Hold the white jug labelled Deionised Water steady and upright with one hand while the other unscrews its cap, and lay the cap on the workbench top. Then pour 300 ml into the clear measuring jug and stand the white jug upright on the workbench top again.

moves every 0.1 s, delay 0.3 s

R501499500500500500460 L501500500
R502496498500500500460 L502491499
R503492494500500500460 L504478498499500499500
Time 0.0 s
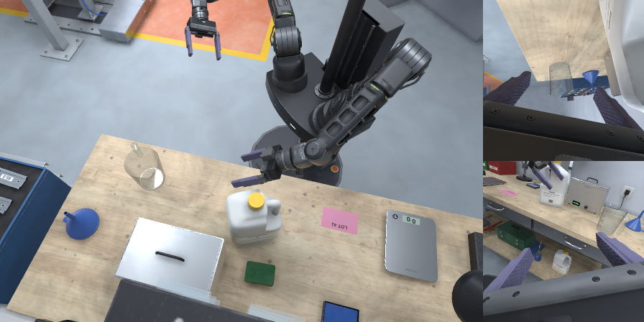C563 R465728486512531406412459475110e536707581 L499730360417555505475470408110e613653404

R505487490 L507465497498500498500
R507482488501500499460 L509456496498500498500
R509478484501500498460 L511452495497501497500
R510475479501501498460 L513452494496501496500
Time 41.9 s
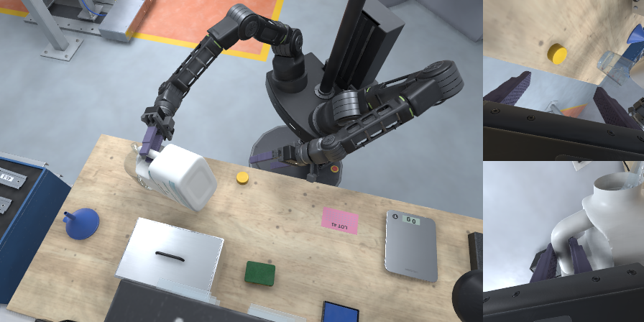C563 R433697354487487402525595484024e503676472 L519746375424564514435426482110e640666398

hold
R500496502498500498500
R500496502498500497500
hold
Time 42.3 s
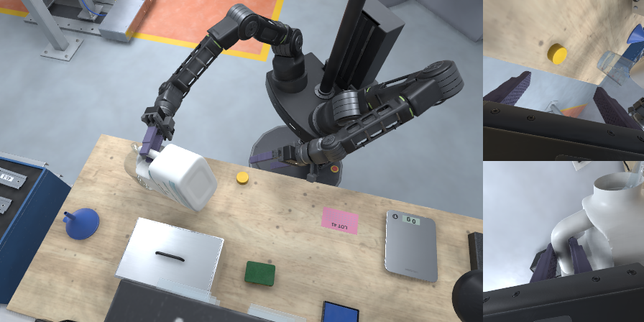C563 R433697354487487402526595484024e503676472 L519746375424564514435426482110e640666398

R500497502
hold
hold
hold
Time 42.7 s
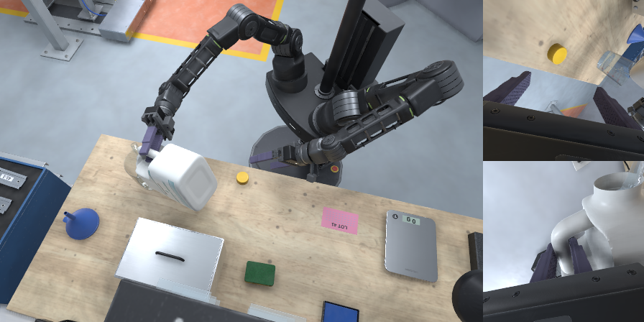C563 R433697354487487402527595483024e503676473 L519746375424564514435426482110e640666398

hold
hold
hold
hold
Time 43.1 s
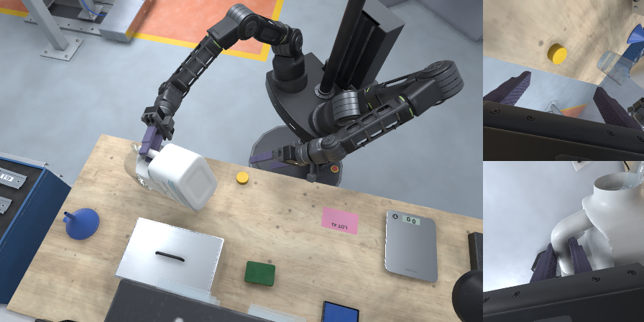C563 R433697354487487402527595483024e503676473 L519746375424564514435426482110e640666398

hold
hold
hold
R500496502498500498500
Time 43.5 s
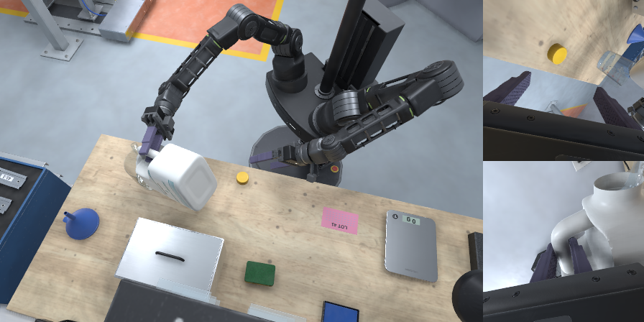C563 R433697354487487402527595483024e503676473 L519746375424564514435426482110e640666398

hold
hold
hold
hold
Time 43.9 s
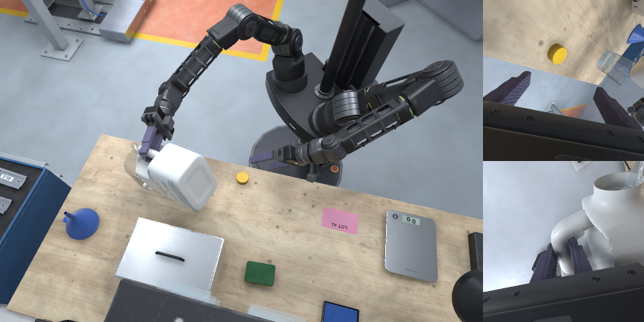C563 R433697355487486402527595483024e503676473 L519746375424564514435426482110e640666398

hold
hold
hold
hold
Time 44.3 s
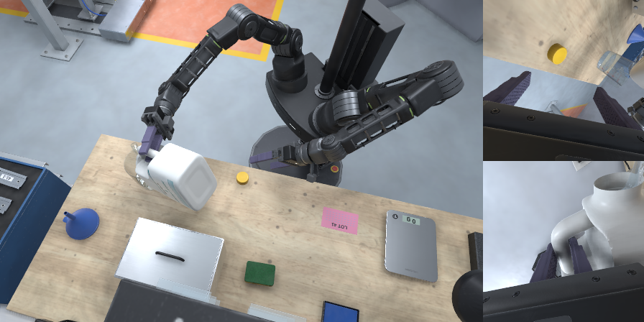C563 R433697355487486402527595483024e503676473 L519746375424564514435426482110e640666398

R502497501
R504498499500500502500
R507498497503500505500
R510499496505500508500
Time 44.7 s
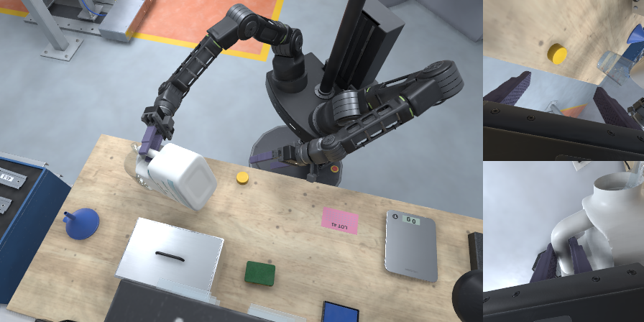C563 R433697355487486402527595483024e503676473 L519746375424564513435426482110e640666398

R511498496505500509500
R510497496504500508500
R507496497503500506500
R505497499
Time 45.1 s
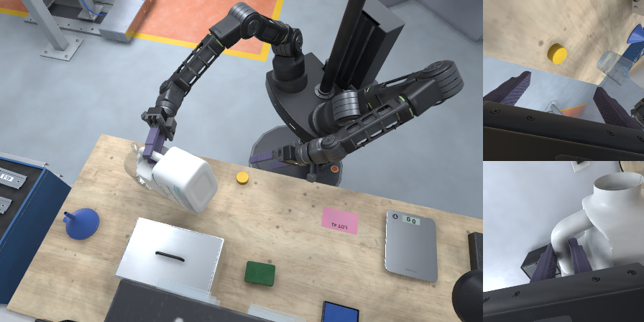C563 R437698352488493401514599492024e505674472 L519746375424564514435426482110e640666398

hold
hold
hold
hold
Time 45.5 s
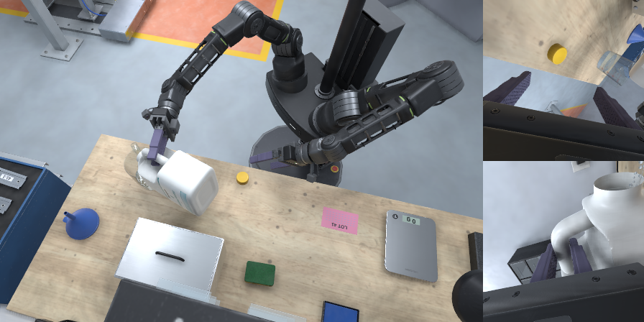C563 R438698351488497401507600496024e507673472 L519746374424564514435426482110e640666398

hold
hold
hold
hold
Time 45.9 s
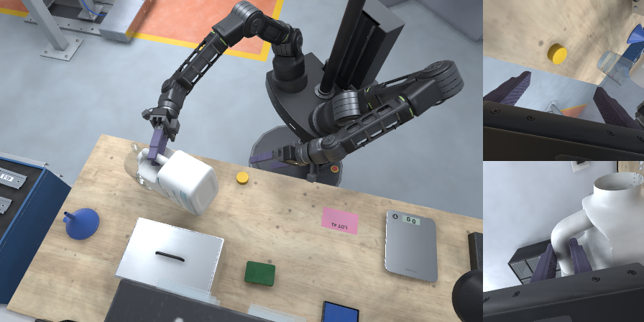C563 R438698351488497401507600496024e507673472 L519746375424564514435426482110e640666398

hold
hold
hold
hold
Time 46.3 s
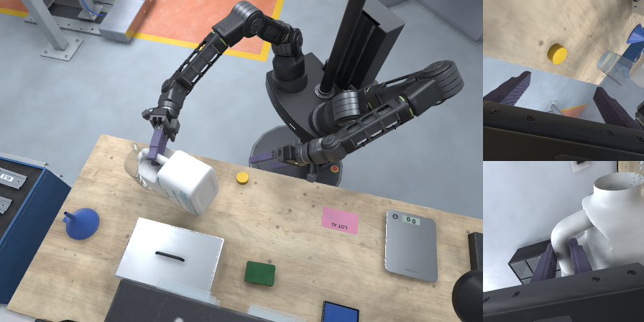C563 R438698351488497401507600496024e507673472 L519746375424564514435426482110e640666398

hold
hold
hold
hold
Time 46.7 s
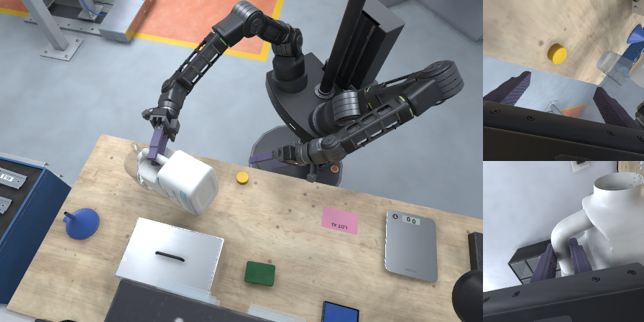C563 R438698351488497401507600496024e507673472 L519746375424564514435426482110e640666398

hold
hold
hold
hold
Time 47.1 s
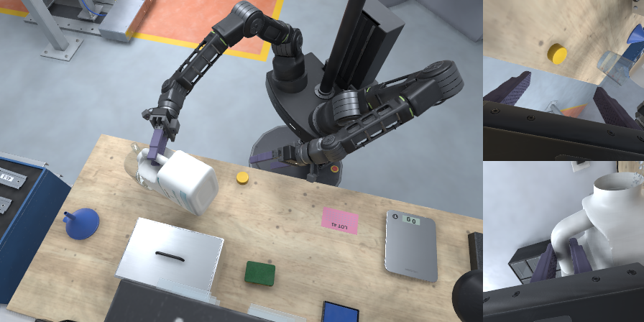C563 R438698351488497401507600496024e507673472 L519746375424564514435426482110e640666398

hold
hold
hold
hold
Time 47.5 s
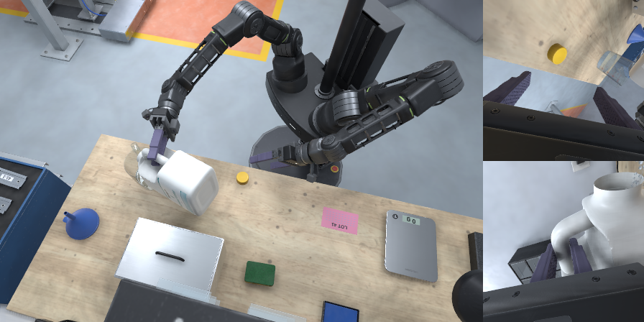C563 R438698351488497401507600496024e507673472 L519746375424564514435426482110e640666398

hold
hold
hold
hold
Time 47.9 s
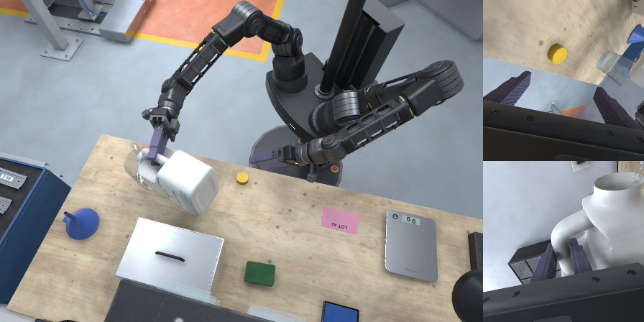C563 R438698351488497401507600496024e507673472 L519746375424564514435426482110e640666398

hold
hold
hold
hold
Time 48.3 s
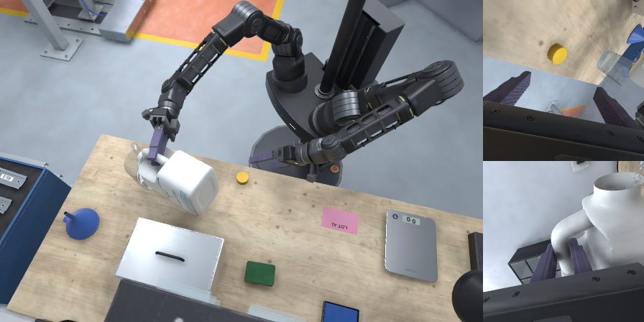C563 R438698351488497401507600496024e507673472 L519746375424564514435426482110e640666398

hold
hold
hold
hold
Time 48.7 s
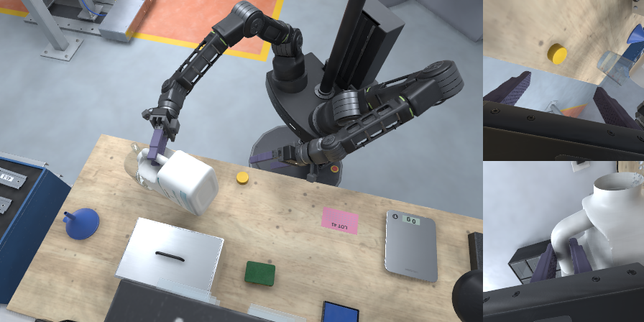C563 R438698351488497401507600496024e507673472 L519746375424564514435426482110e640666398

hold
hold
hold
hold
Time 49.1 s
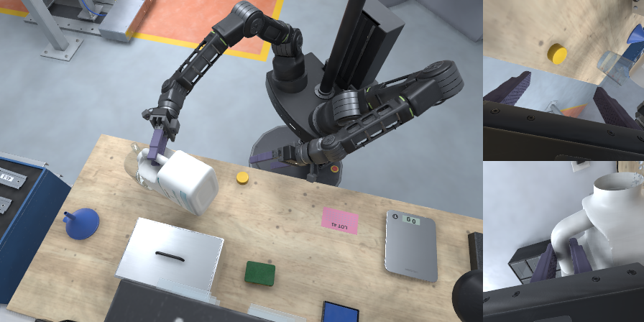C563 R438698351488497401507600496024e507673472 L519746375424564514435426482110e640666398

hold
R502496501499500501500 L504488499501498499500
R504495499501500503500 L508475496502496497500e506499517
R507495498502500504500 L511465493503494495500e507499522
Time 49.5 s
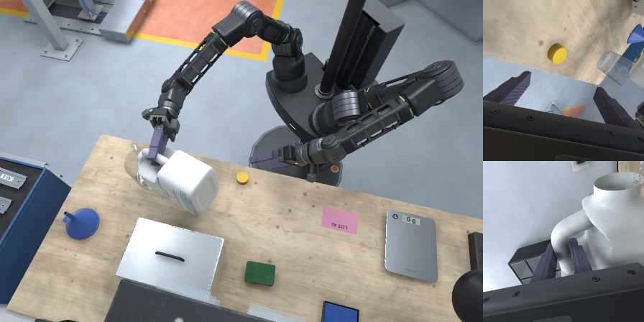C563 R438698351488497401507600496024e507673472 L519746375424564514435426482110e640666398

R510496497503500505500 L512459491504492495500e504497523
R510500496503500506500 L514455490505491495500e502496522
R512502495504500507500 L515453490505491494500e500496518
R514506493504500507500 L517455488505490493500e497496515
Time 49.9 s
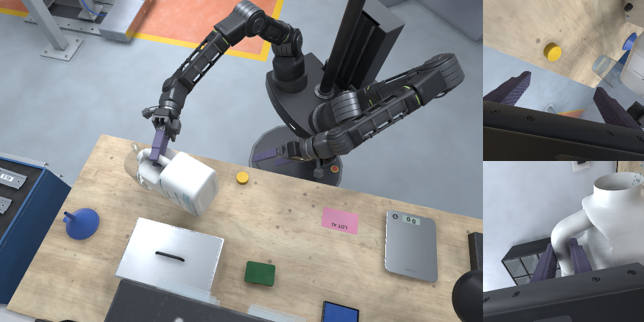C563 R440698350489500401500600500024e508673472 L523734372427567510433431474110e643665405

R515507493505499508500 L519459486506488493500e495495512
R517511492506499510500 L522469484507485492500
R520511492507499513500 L524479482507482491500
R525507492507497513500e516495494 L526489480507481491500
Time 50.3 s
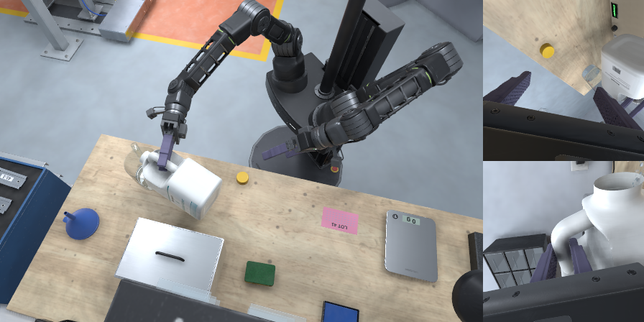C563 R446700346488507401486599509024e512671471 L530715366432573505432440458110e643664414

R529501494507494512500e516494496 L528495480507480492500
R533498494506492512500e514494499 L529498480506480492500
R535495494505491513500e513495500 L528498480505479492500
R536495494504490513500e513495500 L528498479504479492500
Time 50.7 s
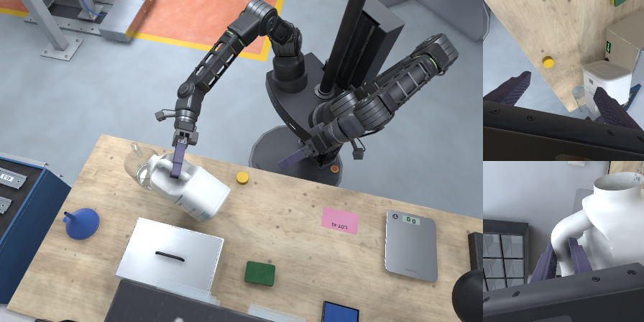C563 R455706342489519402465591521024e517669468 L541707357442582496440454435110e640661419

R535495495504491513500e513495500 L528498479504478493500
R535496495504491514500e513495501 L528499480503478494500
R535497495503490514500e512496500 L529498480502478494500
R535499495502490514500e512496500 L529498480502478494500
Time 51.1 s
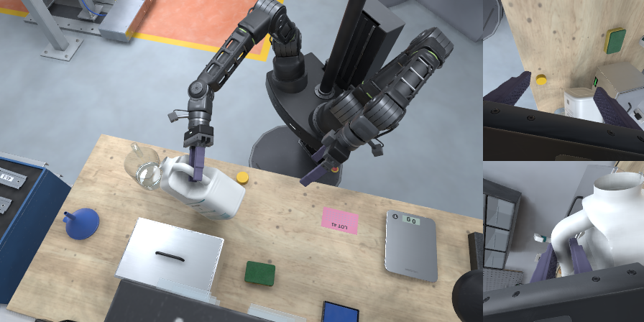C563 R472705339498528404441577524024e526665468 L554707346457589485463467413110e635658423

R536502496503491514500e513497500 L528498480501478494500
R536502496503491515500e513497500 L528498480500477495500
R535502496502490516500e512497499 L528497481499477496500
R535504495502490516500e512498498 L527497482499479496500
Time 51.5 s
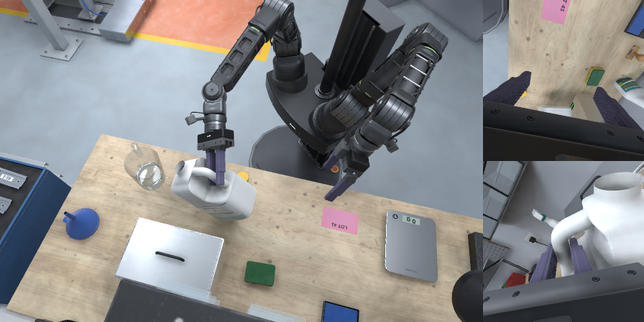C563 R485706336503534406424562520024e530664468 L565706337469592477488472405110e631657424

R535506496502491515500e512499498 L525497483498481496500
R536506495501490516500e512499499 L521498486498483497500
R534507496501490517500e511499498 L518498489498486498500
R534509496501491517500e511499498 L514498491498489499500
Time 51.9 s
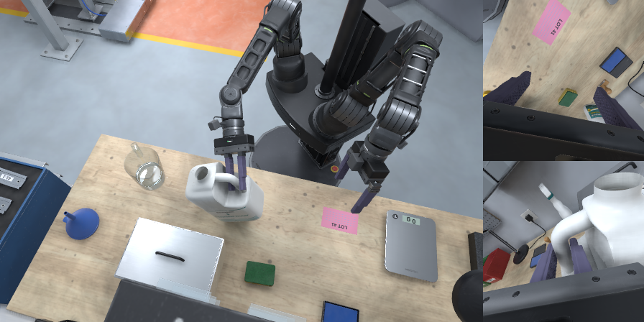C563 R501709333508540409409541510024e536663467 L577706328484594469518472406110e626655424

R536510496499491516500 L510498494498492499500
R537512496499490515500 L507498497499495499500
R535515497499490514500 L504498499
R531518497499491510500 L502499501499499500500
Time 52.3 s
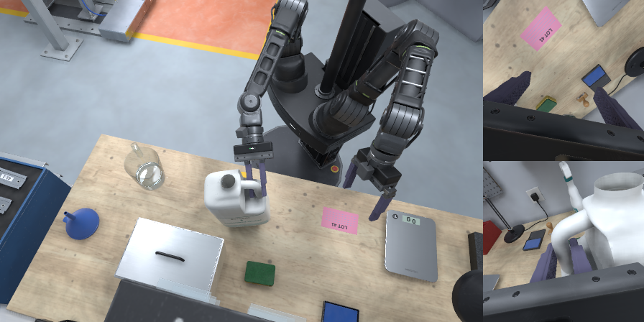C563 R516713330510543410402517497024e541662467 L584705323493593464536469412110e623654424

R523520498500493504500
R513522501 L500499502
R506519502500499502500
R501516503
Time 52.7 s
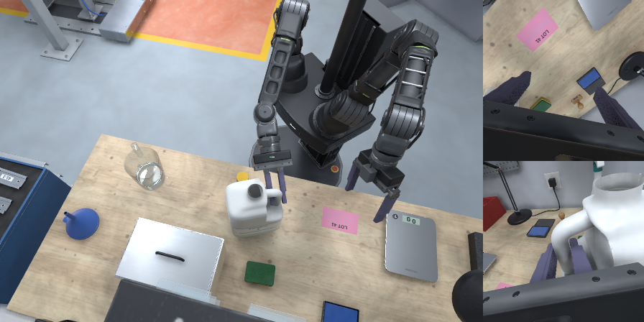C563 R531723327517543412402502482024e542664464 L586705322495593463539468414110e623654424

R501511503
R500505503
hold
R499500502
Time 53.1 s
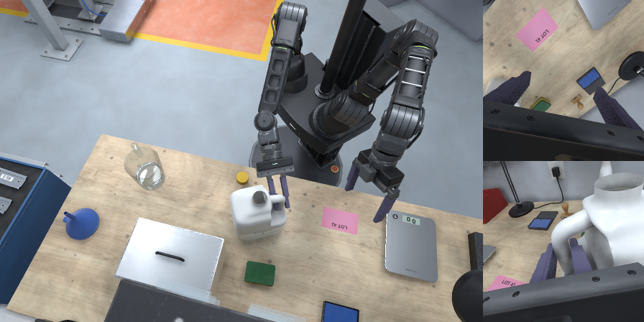C563 R533730327518544412402502481024e541665462 L585705322495593463539468414110e623654424

hold
hold
hold
hold
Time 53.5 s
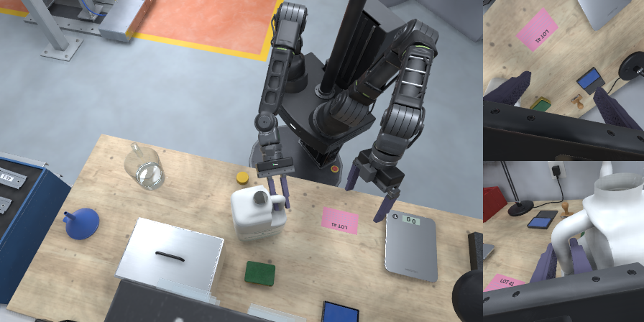C563 R533731327518543412402500481024e541666462 L586705322495593463539468414110e623654424

L499499501
hold
hold
hold
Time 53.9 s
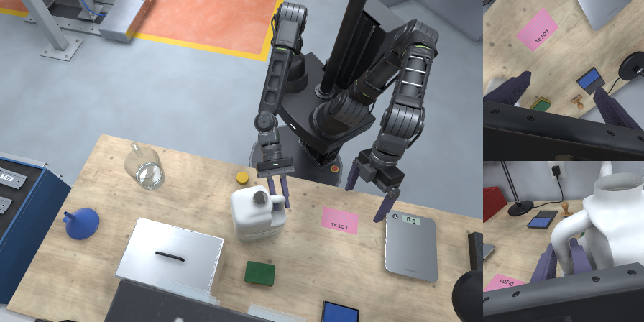C563 R533731327518543412402500481024e541666462 L586705322495593463539468414110e623654424

R500498502500500500500
hold
hold
R500498501500500500500
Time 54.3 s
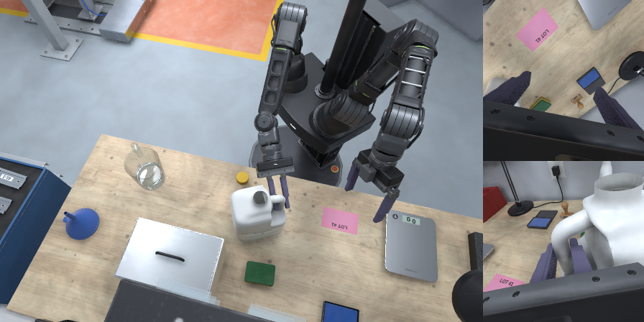C563 R533731327518543412402500481024e541666462 L585705322495593463539468414110e623653424

R500499501500500500520
hold
hold
hold
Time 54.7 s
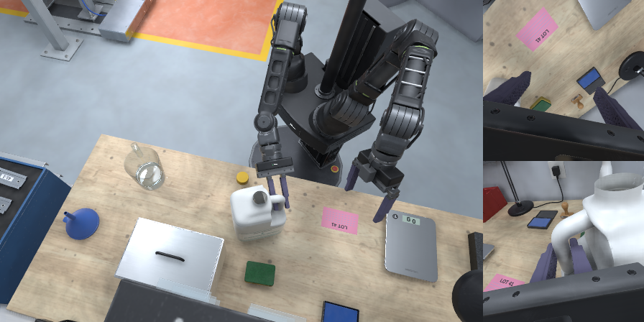C563 R533731327518543412402501480024e541666462 L585705322495593463539468414110e623654424

hold
hold
hold
hold
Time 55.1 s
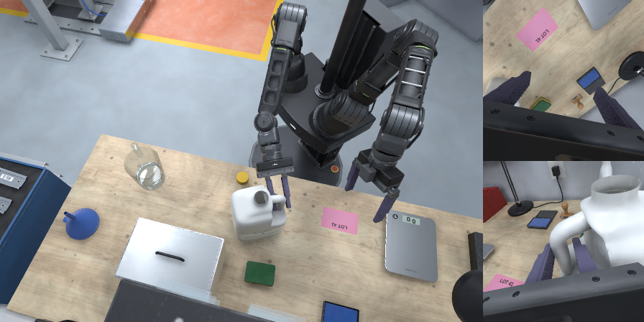C563 R533731327518543412402500481041e541666462 L585705322495593463539468414110e623653424

R500498505
R498495512501501501500
R496491521
R495487529
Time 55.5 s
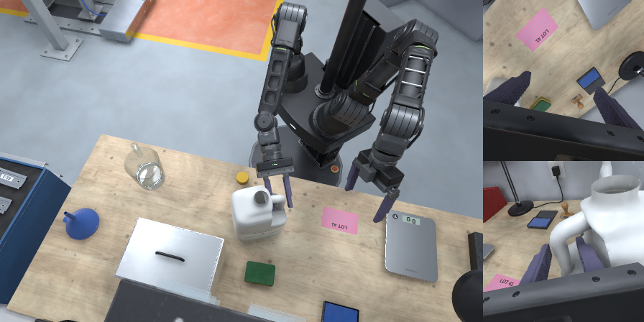C563 R533731327518543412402500480044e541666462 L585705322495593463539468414110e623653424

R494483535
R493479541
R493478544500500500540
R493479544500500500540
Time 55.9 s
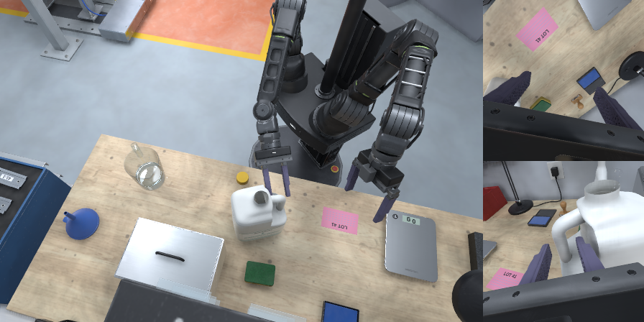C563 R531726337516544412402500482044e540661469 L585705322495593463539468414110e623653424

R493481539500499500540
R494485531501499500540
R496490521501500500540
R499496510501500500540
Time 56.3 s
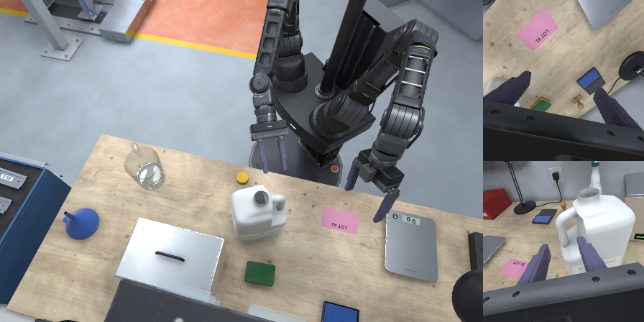C563 R528717355516543411402499482052e537654488 L585705322495593463539468414110e623653424

R500499503500500500535
L500499501
hold
hold
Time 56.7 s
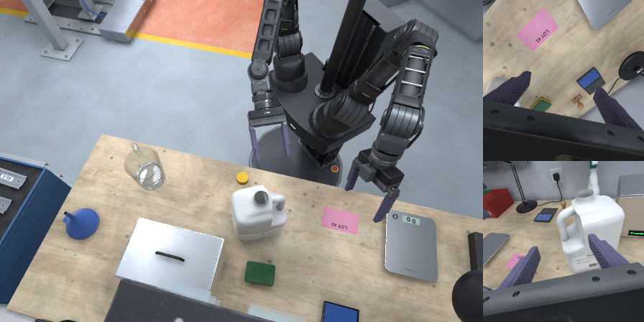C563 R527714362516544412402499482088e536652498 L585705322495593463539468414110e623653424

hold
hold
hold
hold
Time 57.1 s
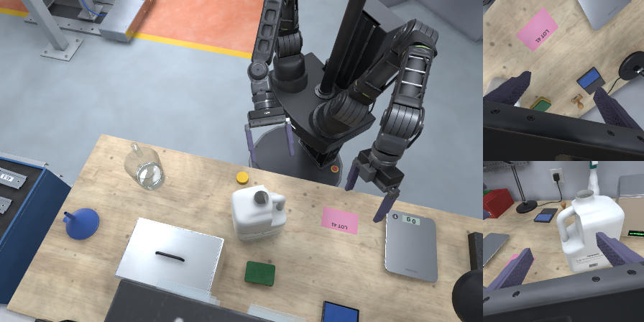C563 R526714362516544412402499482110e536652498 L585705322495593463539468414110e623653424

hold
hold
hold
hold
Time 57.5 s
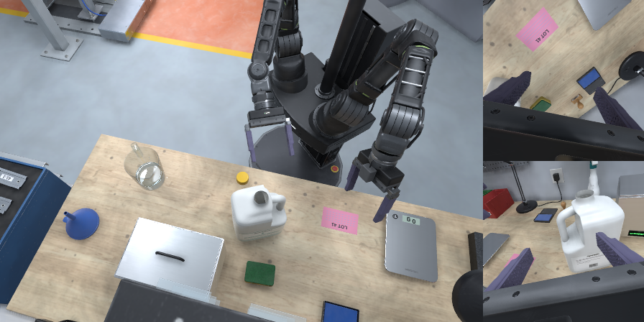C563 R526714362516544412402499482110e536652498 L585705322495593463539468414110e623653424

hold
hold
hold
hold
